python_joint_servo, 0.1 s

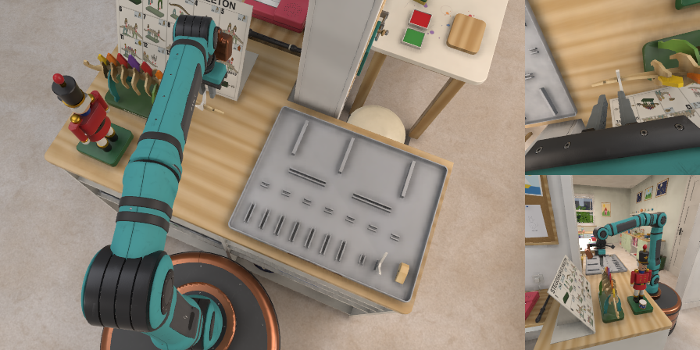R joints -17 0 104 0 77 16, 627 173 184, 0 0 -100, -1 100 0, 20. Base. Camera 136 -189 1146, 32 13 -94, 39 -92 1
arm.servo_j([-0.296, 0.001, 1.807, -0.001, 1.335, 0.284])
arm.gripper.move(0.020)
base.move(0.000, 0.000, 0.000)

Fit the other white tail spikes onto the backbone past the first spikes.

arm.servo_j([-0.214, -0.055, 1.856, -0.002, 1.344, 0.202])
